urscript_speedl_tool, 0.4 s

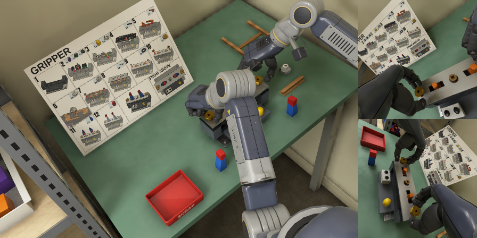R 94 828 740, 1 100 0, -100 1 4, 30, tips 15 24 124, 24 69 125, 7 69 125, -9 40 60, -21 39 54. L -49 830 632, 0 100 0, 71 0 -70, 31, tips 15 -24 124, 23 -70 125, 6 -70 125, -10 -40 62, -22 -40 57. Base. Camera 940, -13 79 60, 99 16 0

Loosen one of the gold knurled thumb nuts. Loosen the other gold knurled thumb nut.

speedl(in_tool([0.000, 0.003, -0.001, 0.01, 0.02, 2.22]), a=5) # right
rq_move(174) # right
set_thumb([0.000, 0.000, 0.000]) # right
set_index([0.000, 0.000, 0.000]) # right
set_middle([0.000, 0.000, 0.000]) # right
set_ring([0.000, 0.001, 0.007]) # right
set_little([-0.001, 0.000, 0.008]) # right
speedl(in_tool([0.000, 0.000, 0.000, 0.00, -0.01, 2.22]), a=5) # left
rq_move(173) # left
set_thumb([0.000, 0.000, 0.000]) # left
set_index([0.000, 0.000, 0.000]) # left
set_middle([0.000, 0.000, 0.000]) # left
set_ring([0.000, 0.000, 0.007]) # left
set_little([0.001, -0.001, 0.002]) # left
set_base([0.000, 0.000, 0.000])
